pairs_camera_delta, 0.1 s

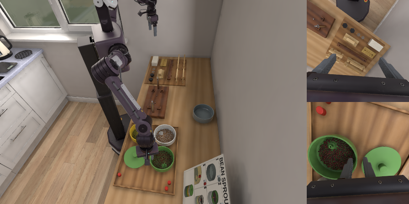R -25 312 916, 7 68 73, -98 17 -7, 25. L -5 -546 1268, 6 68 73, -33 -68 66, 110. Base. Camera 956, -7 -68 -73

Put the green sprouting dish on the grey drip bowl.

R: position x=+5 y=+13 z=+18 rotation rx=+0.0 ry=+0.0 rz=+0.0 | L: position x=+0 y=+0 z=+0 rotation rx=+0.0 ry=+0.1 rz=+0.0 | base forward=+0 left=+0 turn_left=+0.0
